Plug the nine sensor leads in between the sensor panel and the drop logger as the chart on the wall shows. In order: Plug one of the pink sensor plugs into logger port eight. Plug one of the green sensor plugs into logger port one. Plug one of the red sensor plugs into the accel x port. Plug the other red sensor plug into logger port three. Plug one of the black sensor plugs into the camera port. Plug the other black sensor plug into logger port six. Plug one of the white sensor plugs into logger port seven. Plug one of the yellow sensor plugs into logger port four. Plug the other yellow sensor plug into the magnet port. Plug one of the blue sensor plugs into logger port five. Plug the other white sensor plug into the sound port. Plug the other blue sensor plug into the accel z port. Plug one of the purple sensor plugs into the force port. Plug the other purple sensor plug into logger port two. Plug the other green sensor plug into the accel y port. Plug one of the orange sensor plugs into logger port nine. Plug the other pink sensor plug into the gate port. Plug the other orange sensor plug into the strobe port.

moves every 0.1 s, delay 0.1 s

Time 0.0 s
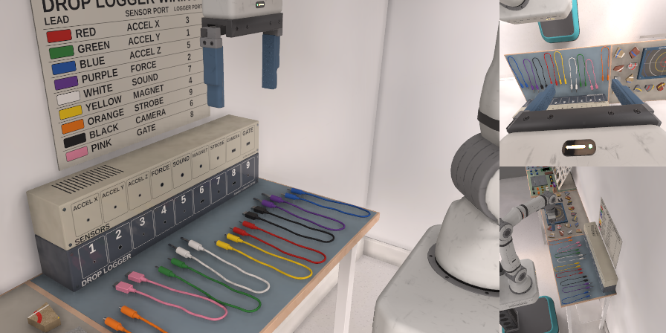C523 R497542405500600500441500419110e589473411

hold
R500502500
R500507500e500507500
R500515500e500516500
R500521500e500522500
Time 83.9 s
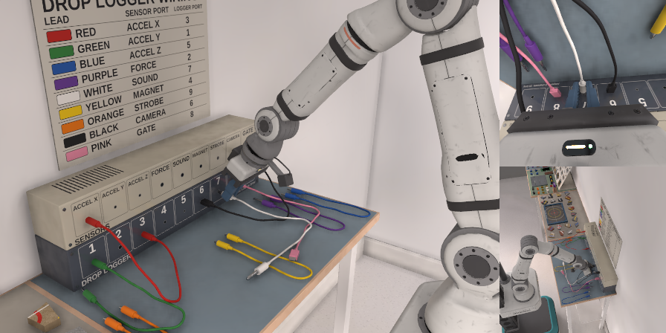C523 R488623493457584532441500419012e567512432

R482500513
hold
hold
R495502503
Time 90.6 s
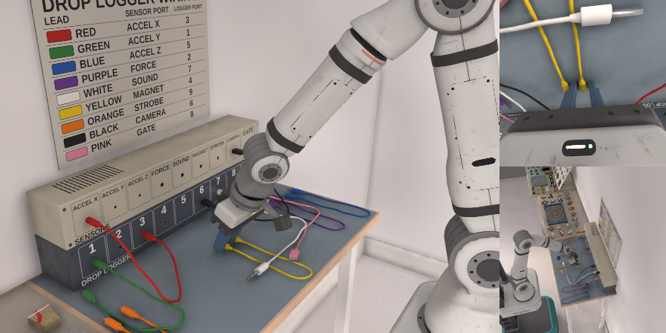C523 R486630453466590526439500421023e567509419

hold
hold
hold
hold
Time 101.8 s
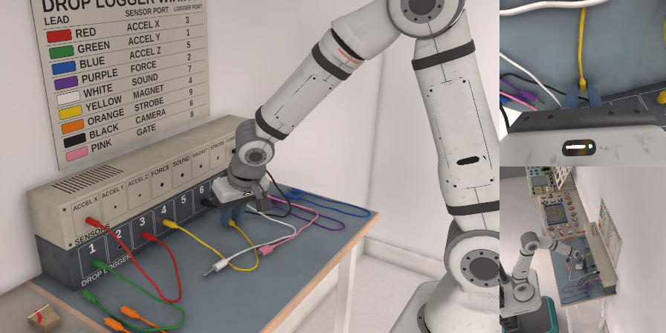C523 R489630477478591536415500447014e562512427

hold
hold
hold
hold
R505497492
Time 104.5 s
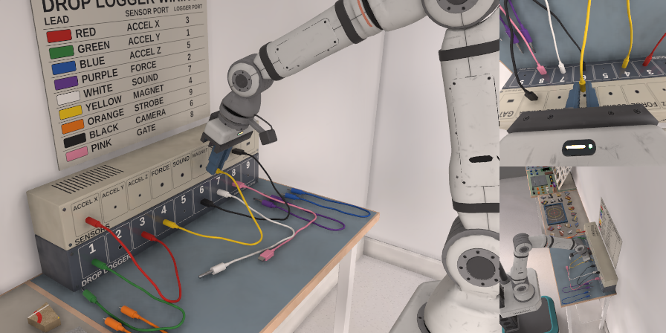C523 R481601481466591525441500419010e573509423

R493499504
R493499504
R495499503
R497500502
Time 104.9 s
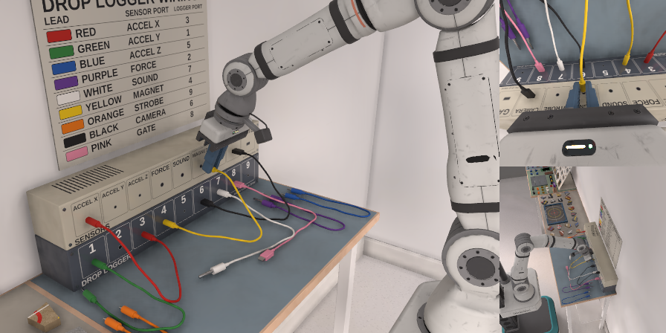C523 R478601482466591525441500419010e571509424

R498501502
R498500502
R498500502
R498500502
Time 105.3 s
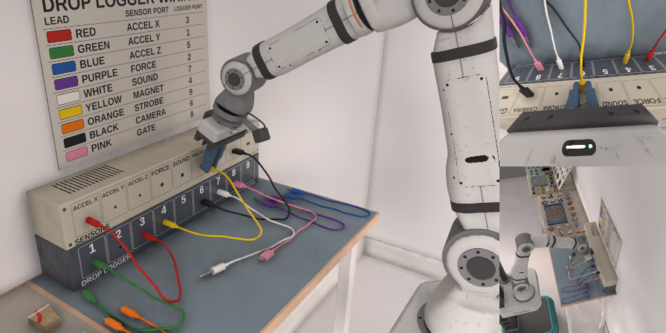C523 R478601483467591525441500419010e570509425

hold
hold
R496500503
R494500505
R492500506
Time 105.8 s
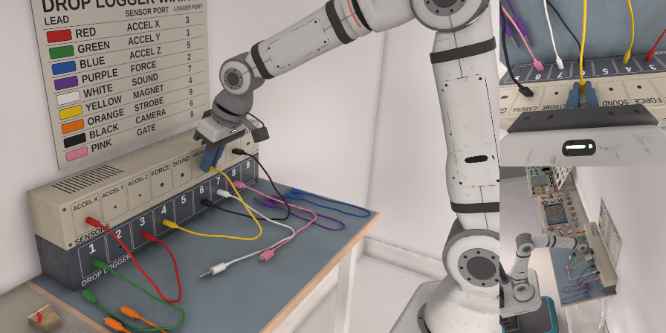C523 R477601483467591524441500419010e569510426

R491500507
hold
R494500505
hold
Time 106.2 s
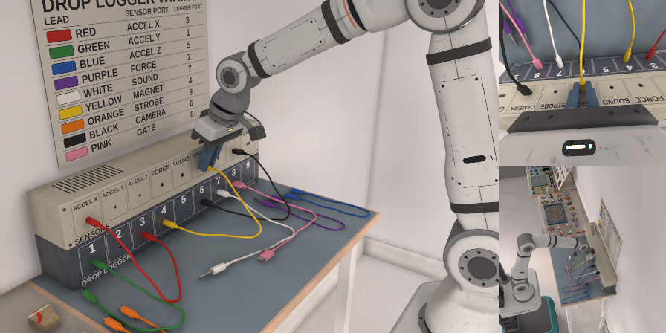C523 R476601484468592524441500419010e568510426

hold
R497500503
R499501501
R499501500
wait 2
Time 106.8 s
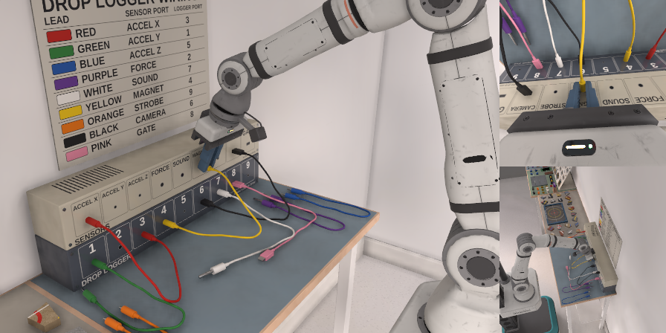C523 R476601484466591525441500419010e568510426

hold
R500501500
R501501499
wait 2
R500500500500500500514
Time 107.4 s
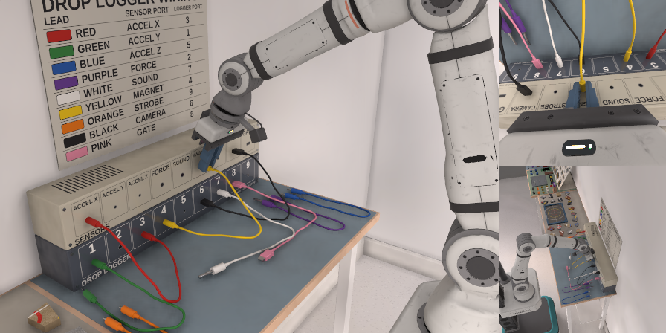C523 R476601484466590525441500419010e569510426

R498500501500500500512
R498500502
hold
hold
hold
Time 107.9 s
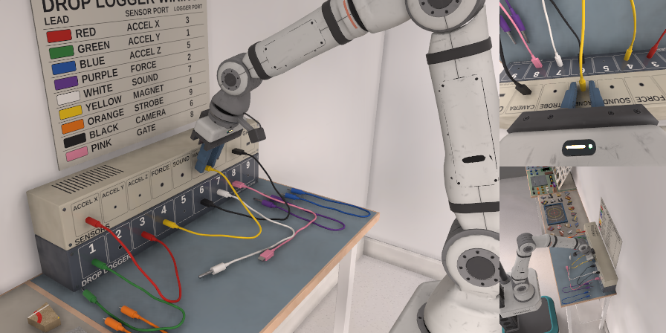C523 R476601484466590526441500419022e568510426

hold
hold
R505488496
R511474493
R520463493500499500500
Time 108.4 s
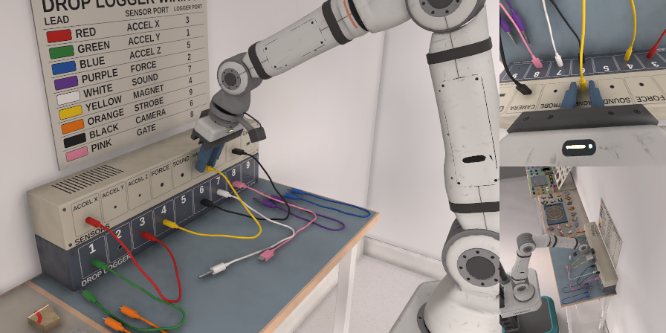C523 R476600484466591525441500419022e569510425

R528463498500499500500
R537473510501498502500
R546485521502497503500
R554496532502496504500
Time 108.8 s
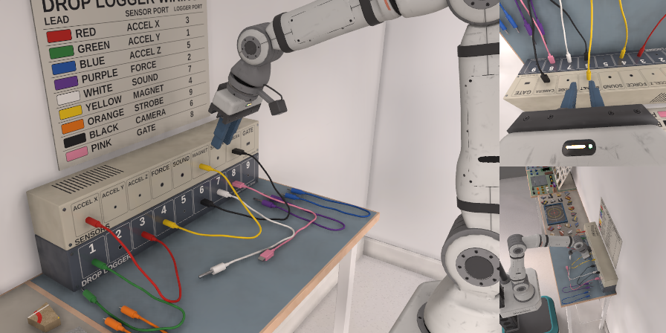C523 R489585484463589526443500418022e585506417

R558502537503495504500
R557509537503496504500
R551516533503496503500
R539530526
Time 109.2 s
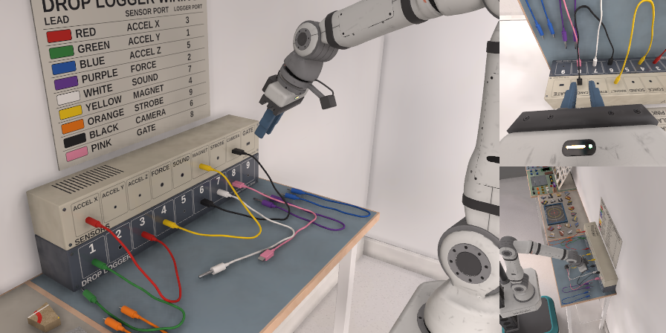C523 R512587498456586526448499415022e591506414

R528543519501498501500
R518557512
R513562509
R510553505
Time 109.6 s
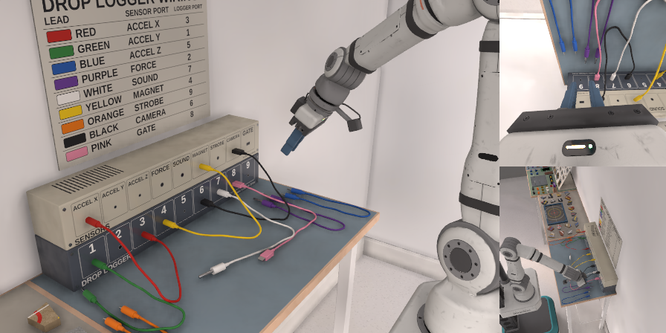C523 R523602505454585526450499413022e589506420

R507537504
R504518502
hold
hold
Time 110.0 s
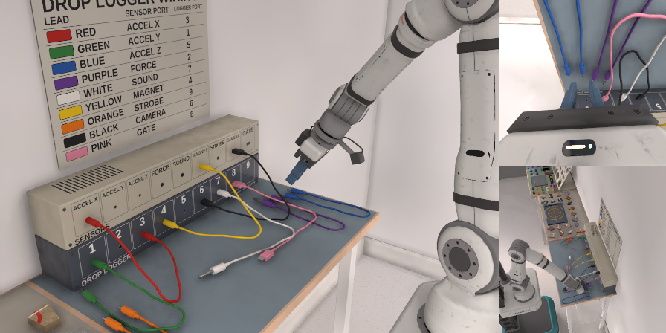C523 R526619507454585526450500413022e584508429

hold
hold
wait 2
R499500500
hold
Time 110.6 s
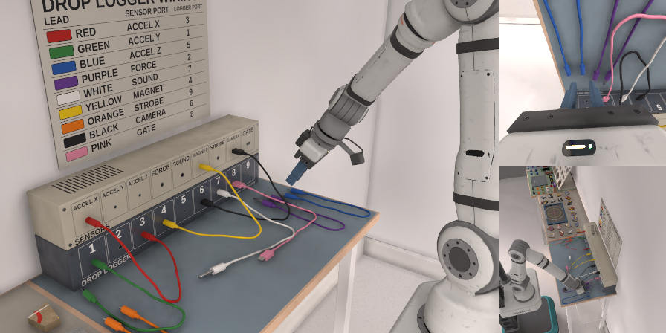C523 R526619507455585526450500413022e584508429

hold
hold
R500507499500502500500
R500515499500504500500
R499520500500505499500
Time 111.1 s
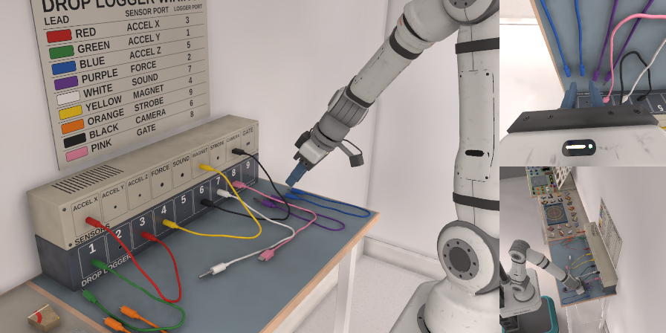C523 R525622506455585527448500415022e583508431

R499520500
R500518499500502500500
R500514500
R500508500
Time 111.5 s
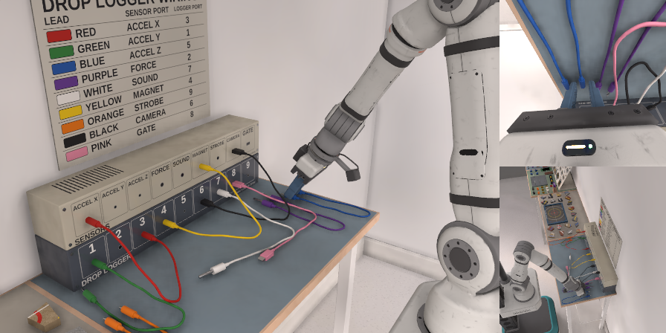C523 R525629506457585529445500417022e580510435

hold
hold
R500500500500500500477
hold
hold
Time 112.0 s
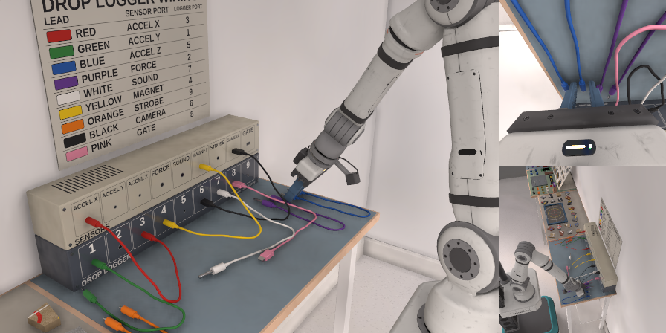C523 R525630506457585529445500417017e580510436

hold
hold
hold
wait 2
R503488498
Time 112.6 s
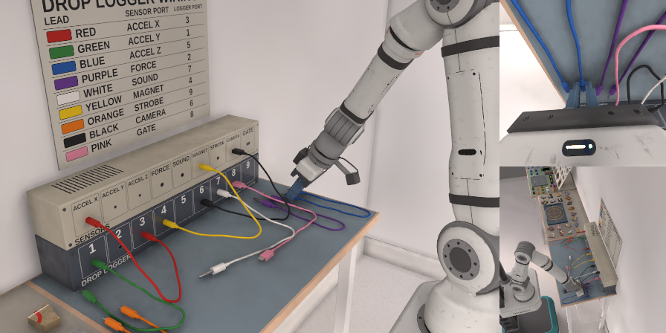C523 R525630507457585529445500417010e580510436

R505472497
R506452496500498500500
R503439497500496500500
R496432503500493500500
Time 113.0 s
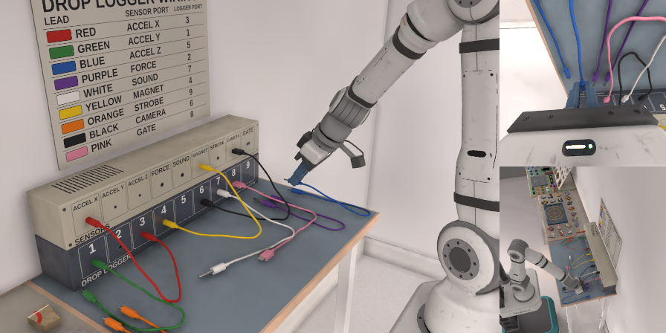C523 R527616505456585528446500416010e585507428

R487432510500490500500
R479434515500488500500
R475434516500486500500
R476435515500486500500
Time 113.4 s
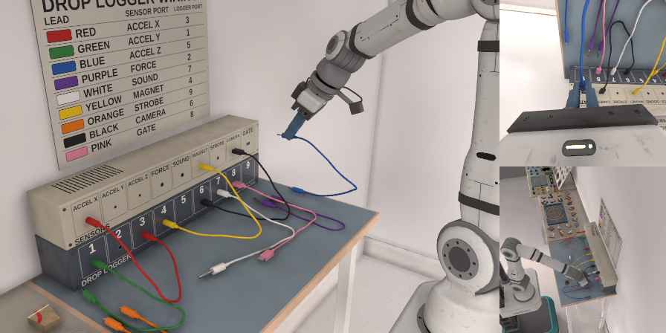C523 R520585510452585521461501408010e589506420

R477437516500487500500
R477437516500488501500
R478437515500489501500
R480438513500491501500
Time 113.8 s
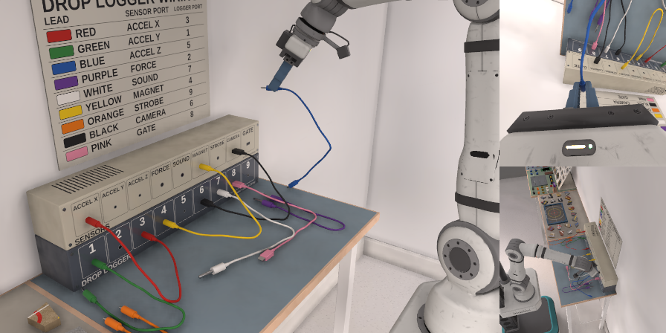C523 R512562516450586513476501403010e586507425

R481439512500493501500
R484441510500494501500
R488447508499495501500
R496459498500495501500
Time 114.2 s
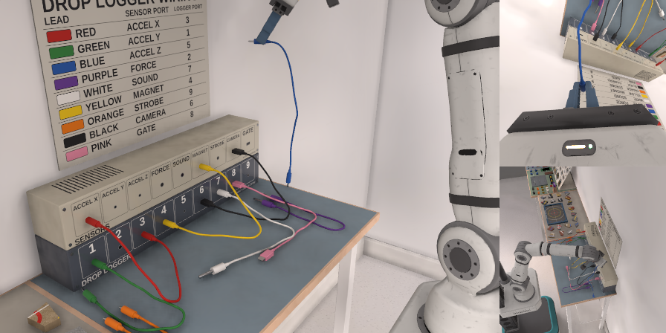C523 R506538520449586508485501401010e580510435

R505472488500494500500
R514485479500493500500
R519495475500493500500
R520500473500493501500
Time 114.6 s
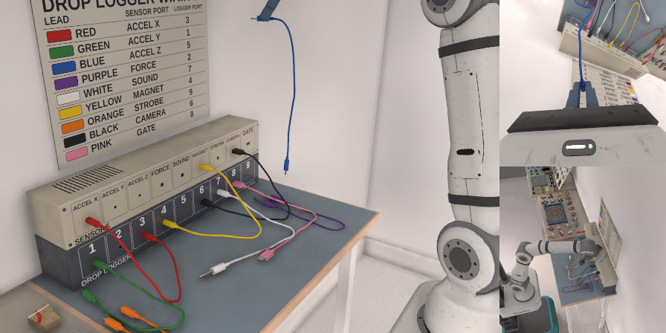C523 R510528514448585503494500400010e581509435

R521500473500494500500
R521501475499494500500
R521502475499494500500
R521501474500494500500
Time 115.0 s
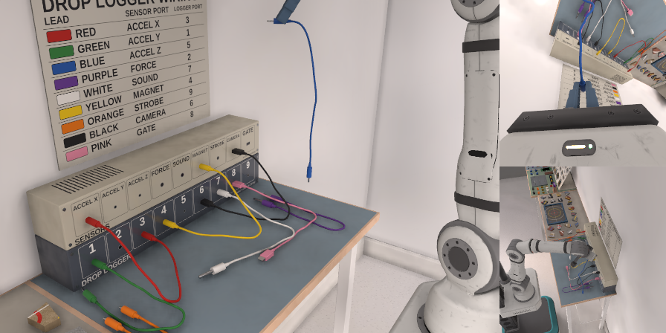C523 R517528504447585499502500400010e586507427

R521500473500494499500
R521501474500494499500
R521503474500494499500
R521507473500494500500
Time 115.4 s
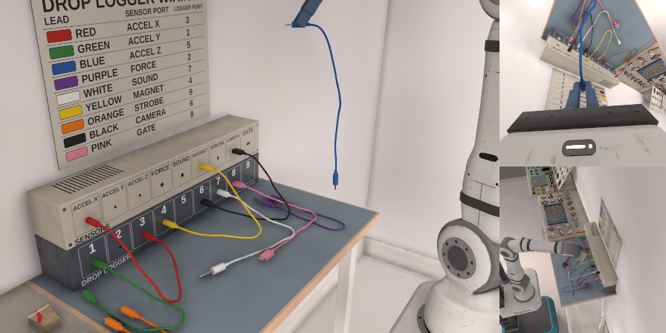C523 R527529492448585495511500401010e592506414

R519512473500494500500
R513517480499495500500
R506520488
R499523493500500499500
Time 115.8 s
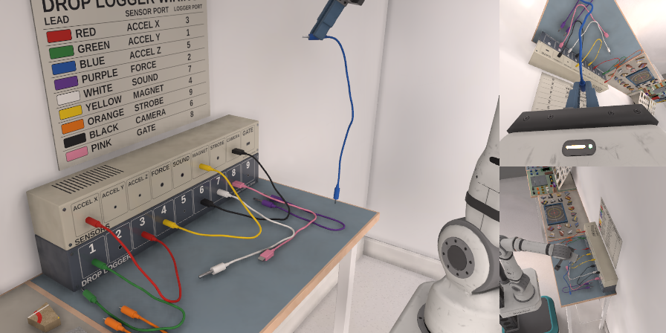C523 R532535483448585491518500402010e596506405

R494526492500502499500
R485534485500507500500
R475543478500512500500
R468547469501515500500
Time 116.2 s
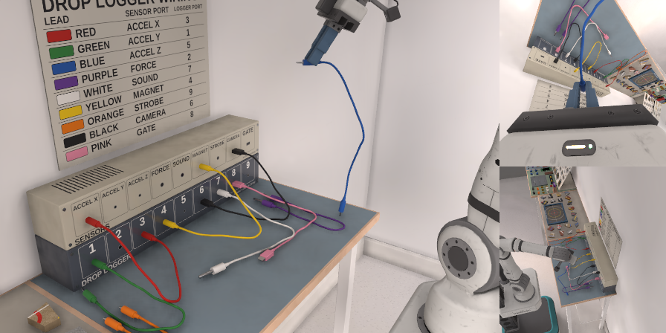C523 R526549478448585495509500400010e600507399

R467544468501516500500
R477529478500512501500
R490511491
hold
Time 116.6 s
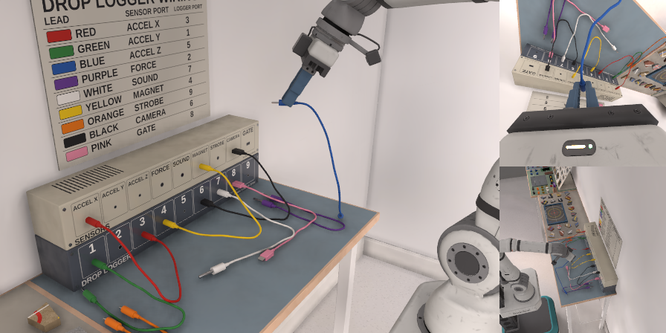C523 R517562469448585504493500400010e606508395

hold
R500500500
hold
hold
